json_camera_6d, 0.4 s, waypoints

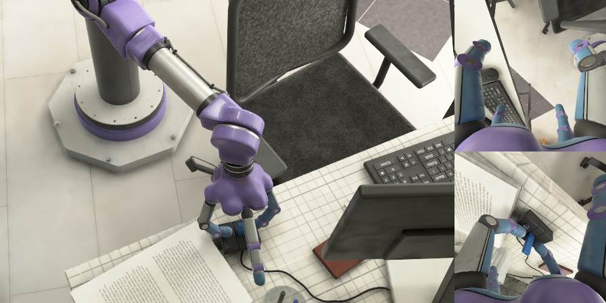R 26 168 1348, 3 76 65, 96 -19 18, 31, tips 0 -26 163, 141 0 162, 0 25 163, -140 0 162. L 502 -650 1758, -6 52 85, -52 71 -47, 195, tips 0 110 179, 110 0 179, 0 -110 179, -110 0 179. Camera 2017, 6 -52 -85
{"right": {"position": [0.026, 0.168, 1.348], "rotation": [-0.263, -0.623, 0.737, 0.964, -0.192, 0.182], "gripper": 0.031, "thumb": [0.000, -0.026, 0.163], "index": [0.141, 0.000, 0.162], "middle": [0.000, 0.025, 0.163], "ring": [-0.140, 0.000, 0.162]}, "left": {"position": [0.502, -0.650, 1.758], "rotation": [0.852, 0.469, -0.234, -0.521, 0.710, -0.473], "gripper": 0.195, "thumb": [0.000, 0.110, 0.179], "index": [0.110, 0.000, 0.179], "middle": [0.000, -0.110, 0.179], "ring": [-0.110, 0.000, 0.179]}}

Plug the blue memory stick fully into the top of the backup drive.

{"right": {"position": [0.027, 0.141, 1.321], "rotation": [-0.262, -0.623, 0.737, 0.965, -0.192, 0.181], "gripper": 0.030, "thumb": [0.000, -0.025, 0.163], "index": [0.146, 0.000, 0.158], "middle": [0.000, 0.026, 0.163], "ring": [-0.145, 0.000, 0.158]}, "left": {"position": [0.502, -0.649, 1.758], "rotation": [0.851, 0.470, -0.234, -0.522, 0.710, -0.473], "gripper": 0.195, "thumb": [0.000, 0.110, 0.179], "index": [0.110, 0.000, 0.179], "middle": [0.000, -0.110, 0.179], "ring": [-0.110, 0.000, 0.179]}}
